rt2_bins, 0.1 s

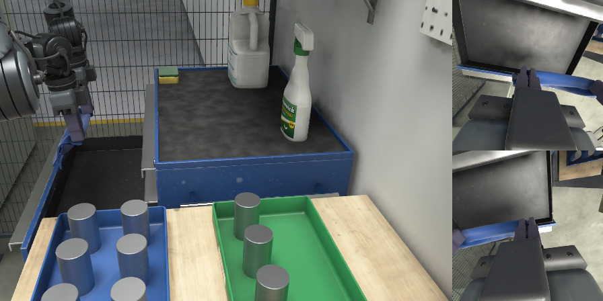R 124 -32 975, 12 0 -99, 0 -100 0, 8. L 124 133 974, 12 0 -99, 1 -100 0, 7. Camera 337 -972 1430, 14 87 -48, 99 -15 2

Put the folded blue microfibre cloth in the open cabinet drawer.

0 129 128 121 128 128 128 239 128 128 122 128 128 128 243
